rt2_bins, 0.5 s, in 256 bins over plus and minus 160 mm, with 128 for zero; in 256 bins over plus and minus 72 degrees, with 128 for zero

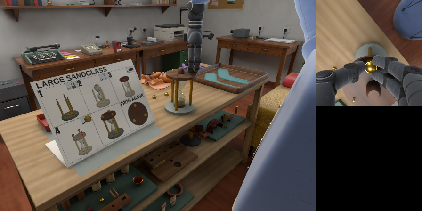R 599 -230 216, 0 0 -100, -68 73 0, 10, tips 0 -17 177, 15 15 178, -15 16 178. Base. Camera 24 578 493, 63 -64 -44, -71 -70 -1

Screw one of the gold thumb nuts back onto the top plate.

0 127 127 128 128 128 57 255 128 128 128 128 128 128 128 128 128 128 128 128
